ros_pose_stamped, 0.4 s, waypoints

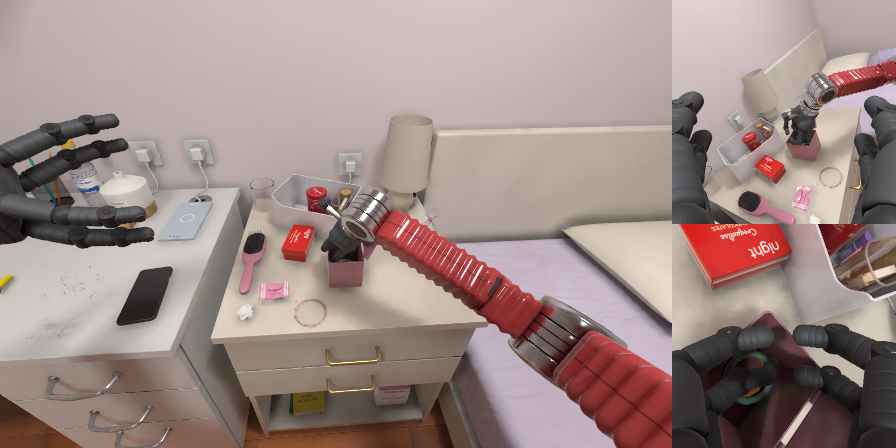R 715 -56 772, 65 14 -75, 64 -64 43, 13, tips 18 -15 130, 18 14 131, -18 14 130, -18 -14 131. L 471 218 1078, 50 -86 -7, -81 -44 -39, 126, tips 18 74 147, 18 -74 147, -18 -74 147, -18 74 147. Camera 160 -6 1225, 81 -6 -59, -7 -100 0
right_pose: {position: {x: 0.7148, y: -0.0564, z: 0.7720}, orientation: {x: 0.837, y: 0.417, z: 0.344, w: 0.087}}
right_gripper: {position: 0.0130}
right_thumb: {thumb_x: 0.0184, thumb_y: -0.0145, thumb_z: 0.1301}
right_index: {index_x: 0.0184, index_y: 0.0145, index_z: 0.1309}
right_middle: {middle_x: -0.0184, middle_y: 0.0143, middle_z: 0.1305}
right_ring: {ring_x: -0.0184, ring_y: -0.0144, ring_z: 0.1305}
left_pose: {position: {x: 0.4707, y: 0.2185, z: 1.0784}, orientation: {x: 0.549, y: -0.484, z: 0.646, w: 0.218}}
left_gripper: {position: 0.1261}
left_thumb: {thumb_x: 0.0184, thumb_y: 0.0740, thumb_z: 0.1466}
left_index: {index_x: 0.0184, index_y: -0.0741, index_z: 0.1465}
left_middle: {middle_x: -0.0184, middle_y: -0.0741, middle_z: 0.1465}
left_ring: {ring_x: -0.0184, ring_y: 0.0741, ring_z: 0.1465}

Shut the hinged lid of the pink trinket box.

right_pose: {position: {x: 0.7148, y: -0.0566, z: 0.8120}, orientation: {x: 0.837, y: 0.417, z: 0.344, w: 0.087}}
right_thumb: {thumb_x: 0.0184, thumb_y: -0.0144, thumb_z: 0.1301}
right_index: {index_x: 0.0184, index_y: 0.0145, index_z: 0.1313}
right_middle: {middle_x: -0.0184, middle_y: 0.0144, middle_z: 0.1304}
right_ring: {ring_x: -0.0184, ring_y: -0.0143, ring_z: 0.1301}
left_pose: {position: {x: 0.4700, y: 0.2184, z: 1.0781}, orientation: {x: 0.549, y: -0.484, z: 0.646, w: 0.218}}
